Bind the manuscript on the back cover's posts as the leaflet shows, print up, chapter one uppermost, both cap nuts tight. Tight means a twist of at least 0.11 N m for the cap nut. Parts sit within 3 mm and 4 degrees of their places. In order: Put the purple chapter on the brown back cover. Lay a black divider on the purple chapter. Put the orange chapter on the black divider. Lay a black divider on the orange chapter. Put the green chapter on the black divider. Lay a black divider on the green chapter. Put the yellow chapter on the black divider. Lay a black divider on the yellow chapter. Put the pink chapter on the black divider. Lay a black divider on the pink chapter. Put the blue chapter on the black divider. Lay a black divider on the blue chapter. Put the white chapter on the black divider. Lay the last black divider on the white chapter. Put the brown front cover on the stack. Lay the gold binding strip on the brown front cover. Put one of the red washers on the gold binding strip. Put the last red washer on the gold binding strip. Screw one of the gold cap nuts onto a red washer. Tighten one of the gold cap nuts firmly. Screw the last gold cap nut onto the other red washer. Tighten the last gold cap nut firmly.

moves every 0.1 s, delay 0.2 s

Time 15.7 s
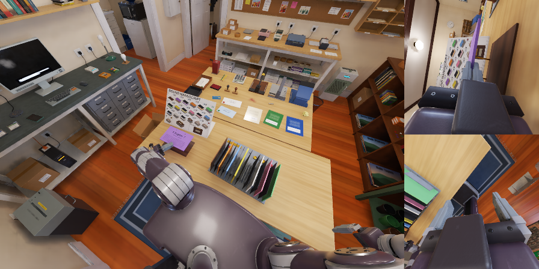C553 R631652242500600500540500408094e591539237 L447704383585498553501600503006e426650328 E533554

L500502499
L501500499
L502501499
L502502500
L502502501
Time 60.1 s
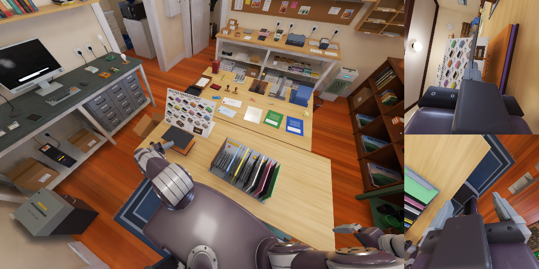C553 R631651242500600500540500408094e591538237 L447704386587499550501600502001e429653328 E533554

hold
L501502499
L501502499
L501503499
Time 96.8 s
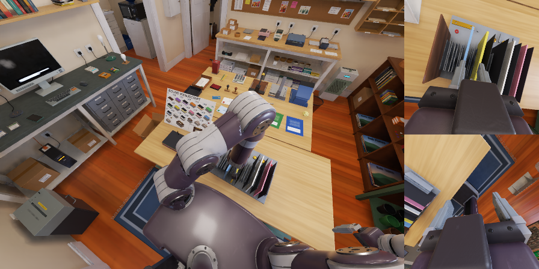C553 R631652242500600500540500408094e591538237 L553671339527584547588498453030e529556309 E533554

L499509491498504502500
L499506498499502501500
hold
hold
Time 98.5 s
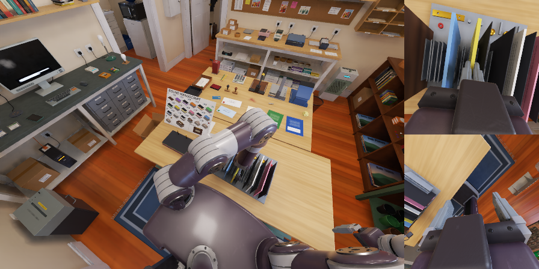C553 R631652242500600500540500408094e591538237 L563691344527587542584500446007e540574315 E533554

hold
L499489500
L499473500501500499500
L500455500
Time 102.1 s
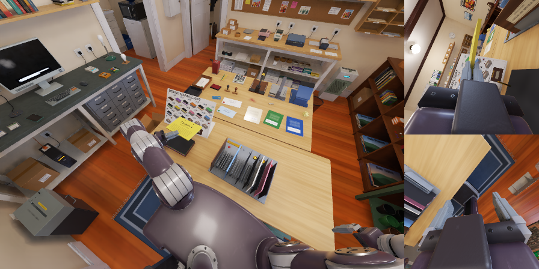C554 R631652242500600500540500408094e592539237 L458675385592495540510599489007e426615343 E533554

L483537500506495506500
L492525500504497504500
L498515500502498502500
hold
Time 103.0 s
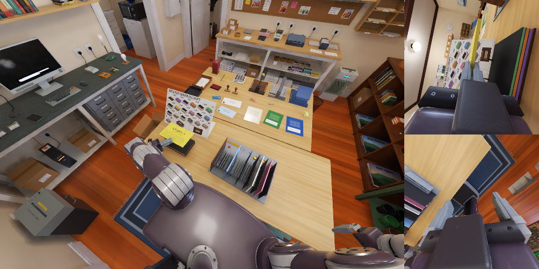C554 R631652242500600500540500408094e592539237 L447695385587500549500600499007e423638333 E533554

hold
hold
hold
L501499499
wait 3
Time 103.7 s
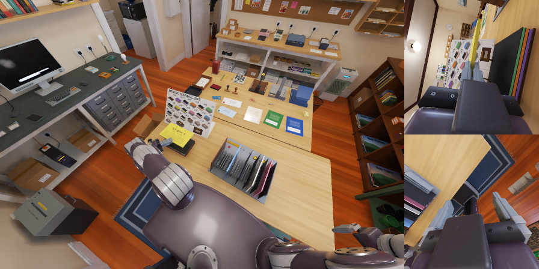C554 R631652242500600500540500408094e592539237 L447695385587500549500600499007e423637333 E533554

L501510498
L501520496501499500500e502516495
Re498497499 L501520497e502517495
L500516498e503514496
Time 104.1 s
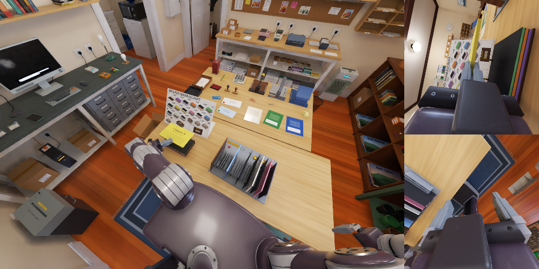C554 R631652242500600500540500408094e591539237 L447696385587500549500600500007e423639333 E533554

L501513499
L501511499
hold
hold
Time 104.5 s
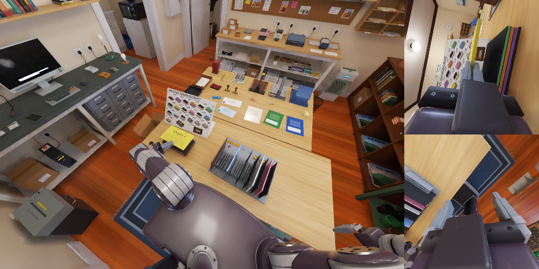C554 R631651242500600500540500408094e592538237 L447702384587500549500600500007e426647330 E533554

L499501500
hold
hold
hold
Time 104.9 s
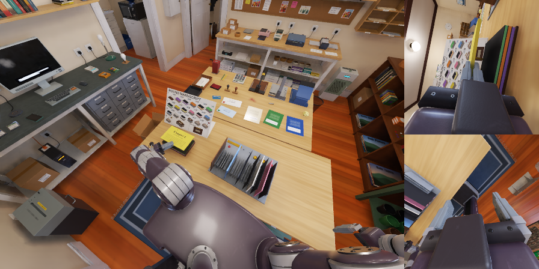C554 R631651242500600500540500408094e592538237 L447704384587500550500600500007e426649330 E533554

hold
hold
L499501500
hold
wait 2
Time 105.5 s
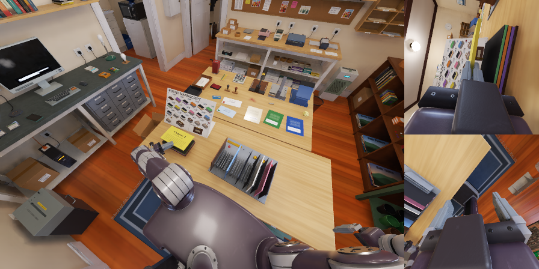C554 R631651242500600500540500408094e592538237 L447704384587500550500600500007e427649330 E533554

L500507500498500501500
L500512500496500502500
L500515500495499503500
L500515500495500504500
L499511500496500503500
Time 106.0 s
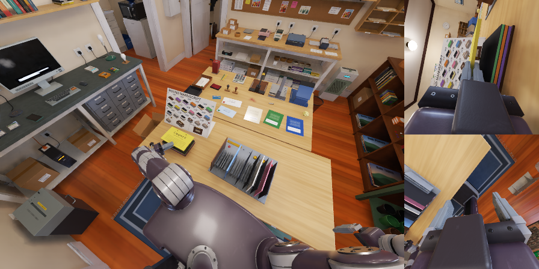C554 R631651242500600500540500408094e592538237 L447706384587503550499600497007e427651329 E533554

L500508500497500502514
L499505500498500501511
hold
hold
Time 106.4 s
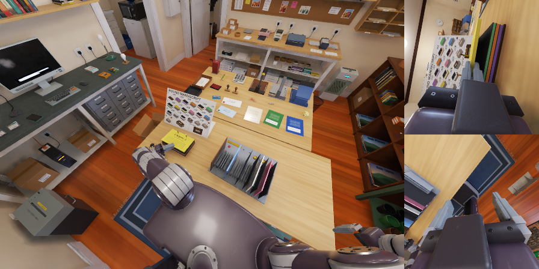C554 R631651242500600500540500408094e591538237 L447711384586510550494599490009e427651329 E533554

L500501500
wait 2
L495501491
L490501483
L488500482
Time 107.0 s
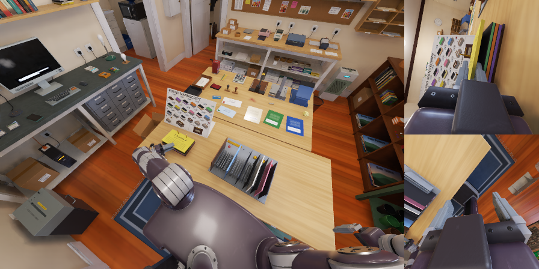C554 R631651242500600500540500408094e592538237 L447711384586510550494599490018e428651329 E533554

L490500484500501500512
L494498490500501499500
L499493497498500498500
L505482501496500495500
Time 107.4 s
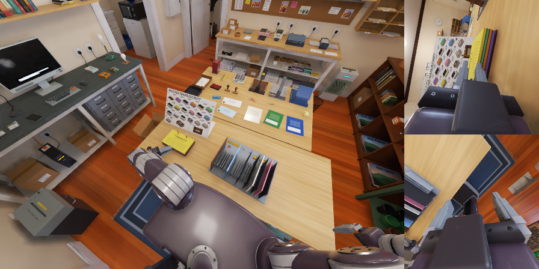C553 R631651242500600500540500408094e592538237 L443711377586510549494599490030e423649326 E533554

L511469504494501492500
L522460510491502490500
L533455517488501489500
L539460525486497490500
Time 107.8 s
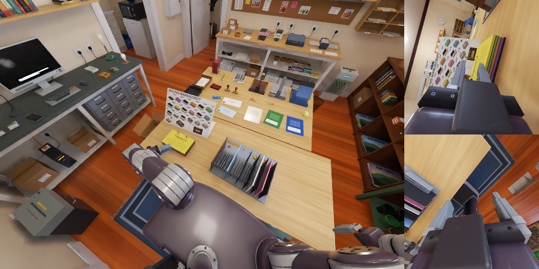C554 R631651242500600500540500408094e592538237 L445703377587507549501599484030e420640329 E533554

L543467531483494491500
L547475534479490492500
L550482532476487493500
L554490526473486494500
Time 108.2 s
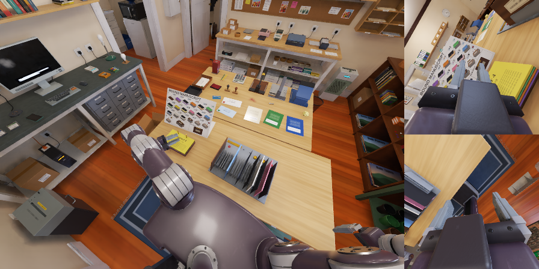C554 R631651242500600500540500408094e592538237 L458687386586504551515593467030e426619342 E533554

L558497517469485496500
L560504506467483499500
L560509495466482501500
L556509486468481503500
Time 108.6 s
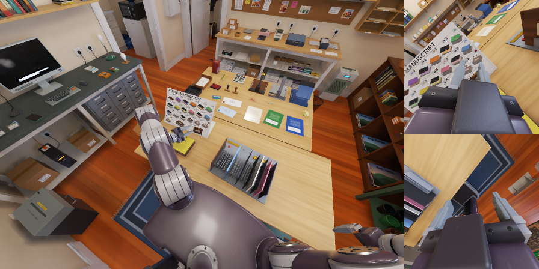C554 R631651242500600500540500408094e592538237 L481680399575517563534573440030e445601355 E533554

L552507479471480505500
Re496498499 L546501476476481506500e579459487
L544495475480480505500
L545490473485480502500
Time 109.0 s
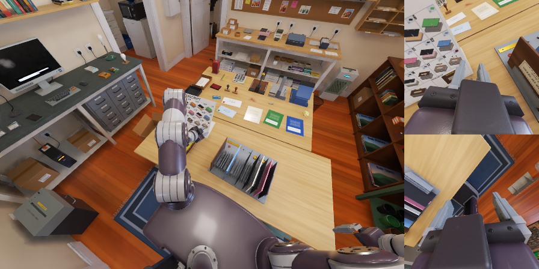C554 R631651242500600500540500408094e591538237 L509683396553555565556535425030e478584357 E533554

L547486469488481500500
L545485464489483498500
L544486458490484496500
L539488453490485495500
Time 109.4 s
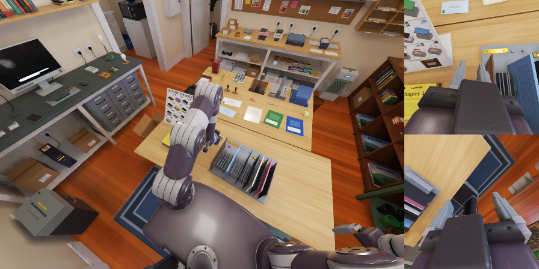C554 R631651242500600500540500408094e591538237 L529679384532572561576520437030e509570345 E533554

L534491449490488495500
L531493445491492495500
L528494444492496496500
L525495443493502498500
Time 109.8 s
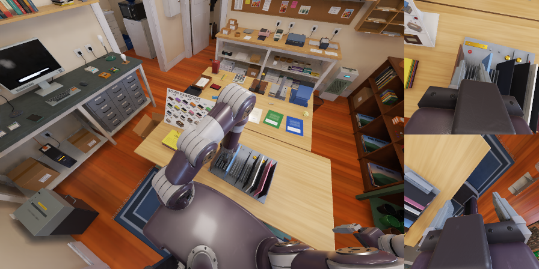C553 R631651242500600500540500408094e590538237 L546673363524580556589506455030e526561324 E533554

L521498442494507499500
L514503450496509501500
L508507462497509502500
L503509478498507502500
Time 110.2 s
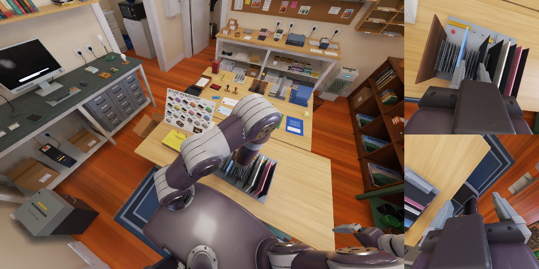C553 R631652242500600500540500408094e590538237 L558671338526584547589498454030e532556305 E533554

L499509491499504502500
hold
L499503500
hold
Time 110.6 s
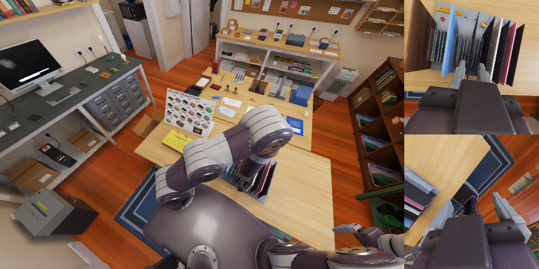C553 R631651243500600500540500408094e590538238 L560674327527586543584500447030e535557299 E533554

hold
L509517515500500500482
L518534530
L519538532
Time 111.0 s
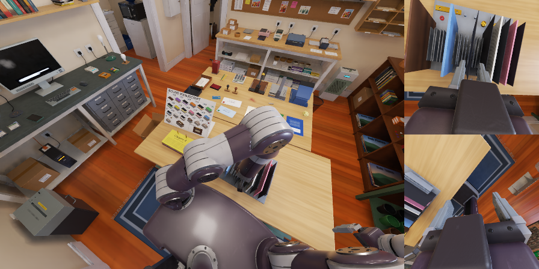C553 R631651242500600500540500408094e590538237 L560674326527586542584500446030e536557298 E533554

L517533528
L510521516
L503510506500501499488
hold
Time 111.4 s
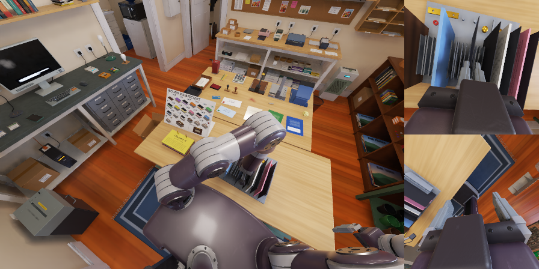C554 R631652242500600500540500408094e590538237 L568689339527587542584500446012e542572309 E533554

hold
hold
hold
L500488499500500499500
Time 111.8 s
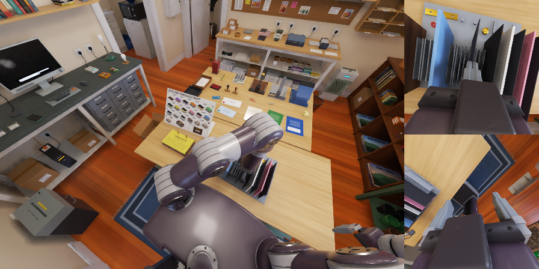C553 R631651242500600500540500408094e591538237 L569691341527587542584500446001e543574311 E533554

L500472499
L500454500
L500440500
L500435500
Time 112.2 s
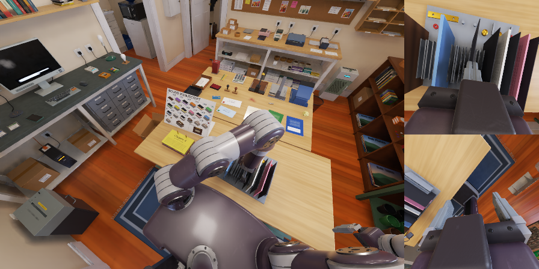C554 R631652242500600500540500408094e590538237 L568685340526587542584501446001e541569309 E533554

L500436502500500499500
L503441514503499495500
L505447528507497492500
L494459544510496494500
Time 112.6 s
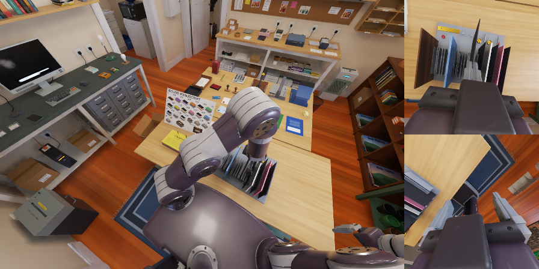C553 R631651242500600500540500408094e591538237 L569658341528586543584500446001e525547304 E533554

L482471554512496498500
L472480558514497502500
L465484559517499506500
L461486557519502510500
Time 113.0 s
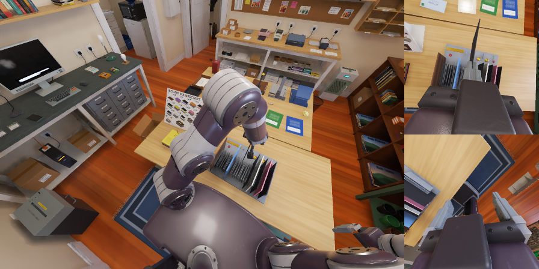C553 R631651242500600500540500408094e591538237 L567639358532578555586500449001e513540305 E533554

L459487554519504513500
L456488551520505515500
L452490550521507516500
L449492546521510518500
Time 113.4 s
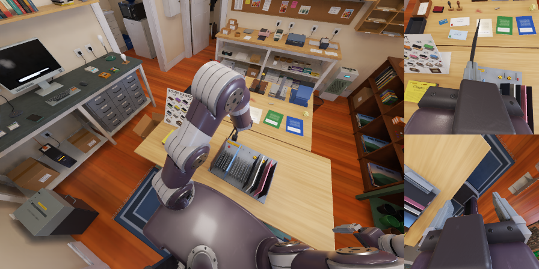C553 R631651242500600500540500408094e591538237 L551632383524565572583525450001e508540312 E533554

L448495541520512519500
L450500534520516520500
L454506526519520519500
L463512513516523515500
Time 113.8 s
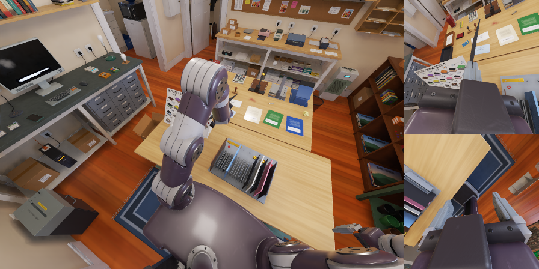C554 R631651242500600500540500408094e591538237 L530628404521547586564560452001e501543323 E533554

L471516502514525511500
L478517491513527505500
L481517482512529500500
L481514474513529496500
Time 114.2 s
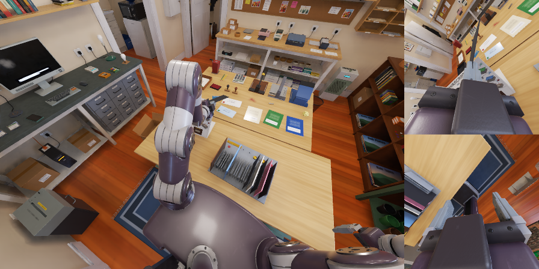C554 R631651242500600500540500408094e591538237 L514632410541532585529584454001e486550337 E533554

L479511467513530493500
Re496498500 L474509459513531490500e444534516
L467509454513530489500
L458513455513525489500
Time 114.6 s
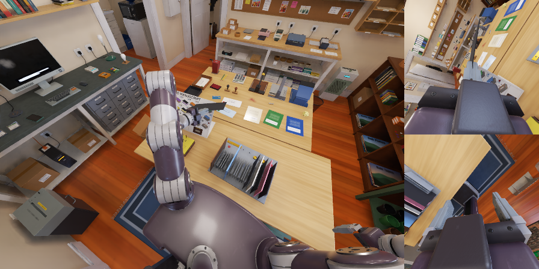C554 R631651242500600500540500408094e591538237 L506638400575516564513591462001e465564347 E533554

L452517461511519491500
L448525476509510495500
L447532492507501498500
L448537503505494501500
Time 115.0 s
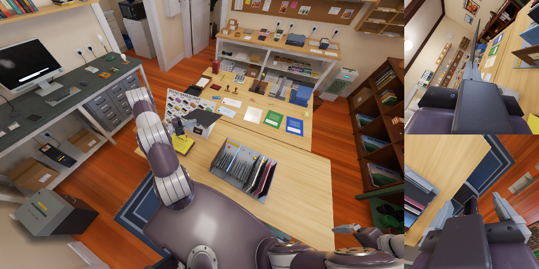C554 R631652242500600500540500408094e591539237 L488644382594495533515595474001e442582349 E533554

L449541508504490503500
L451545508505488504500
L455548506505489505500
L461553505506490506500
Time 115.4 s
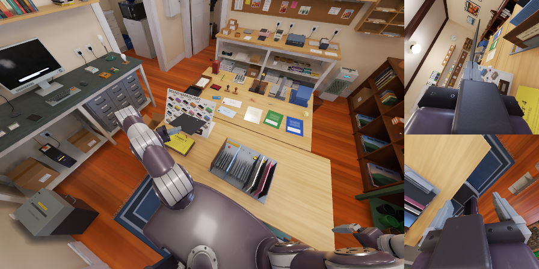C554 R631652242500600500540500408094e591539237 L465659381593492537515597483001e426600344 E533554

L470556504506492507500
L484551504506496508500
L496542505506499507500
L503529504504500505500
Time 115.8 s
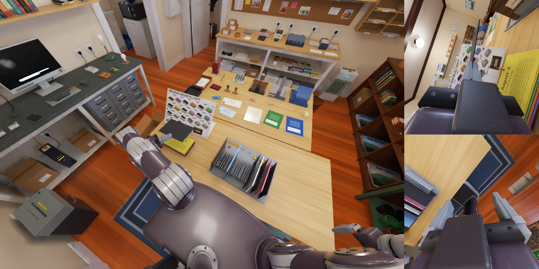C554 R631652242500600500540500408094e592539237 L448681383587495548509599494001e420624336 E533554

L504517503
L502508501500499502500
hold
hold
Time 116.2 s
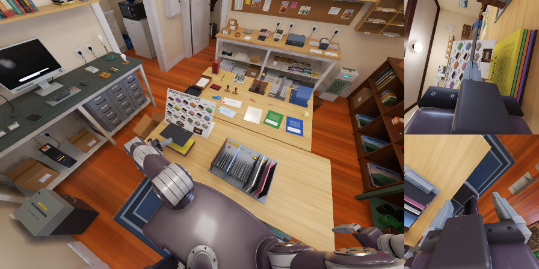C554 R631652242500600500540500408094e591539237 L447694385588499548501600500001e423638334 E533554

L500501500
hold
hold
hold
hold
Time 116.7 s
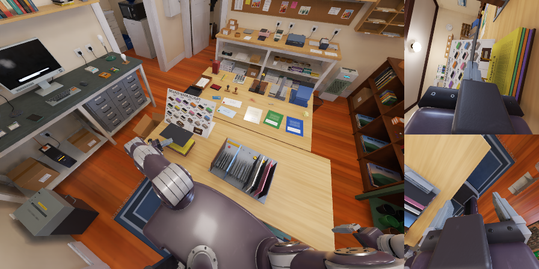C554 R631652242500600500540500408094e591539237 L447695385587500549500600499001e423637334 E533554

hold
L501501500
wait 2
L500500499
L500502499501500500500
L501512497
L501521495e503517495
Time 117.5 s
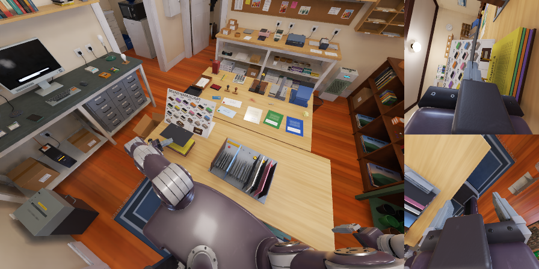C554 R631652242500600500540500408094e591539237 L447694385587500549500600499001e423637334 E533554

Re497498500 L501522497
L500517499
L500513500500499500500
L500512500e502507497
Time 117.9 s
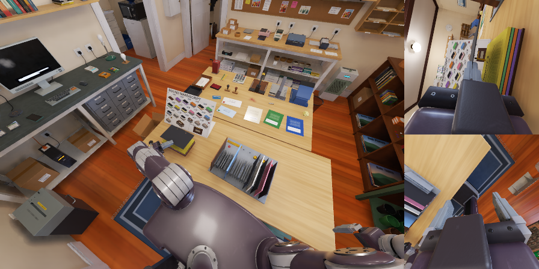C554 R631651242500600500540500408094e591539237 L447700384587500548500600500001e425645331 E533554

L500507500
hold
hold
hold
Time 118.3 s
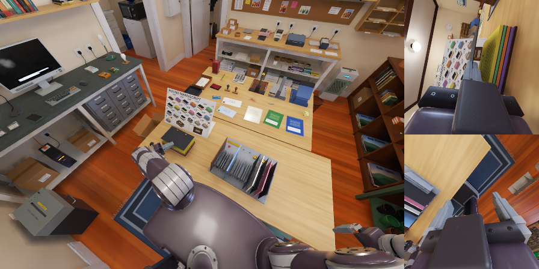C554 R631651242500600500540500408094e591538237 L447704384587499549501600500001e427651329 E533554

L500505500498500502500
L500509500495500503500
L500511500494501503500
L500511500495501503500
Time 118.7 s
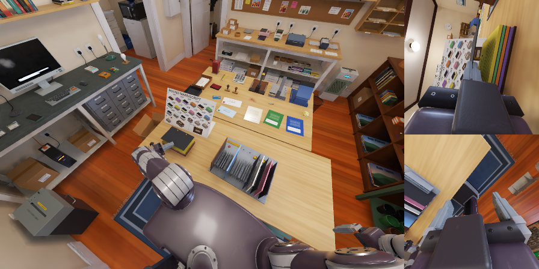C554 R631651242500600500540500408094e591538237 L447705384587501549499600499001e427650329 E533554

L500509500496500503500
L500506500497500502514
L500503500498500501511
L500502500
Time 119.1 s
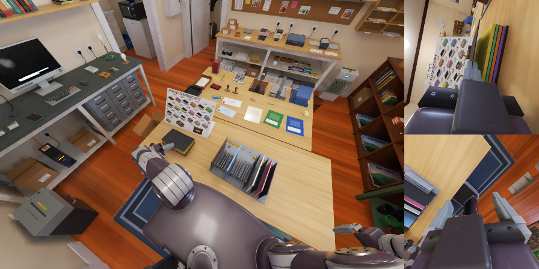C554 R631651242500600500540500408094e591538237 L448709384587508549496600492001e427649330 E533554

hold
hold
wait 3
L494501492
L489502484
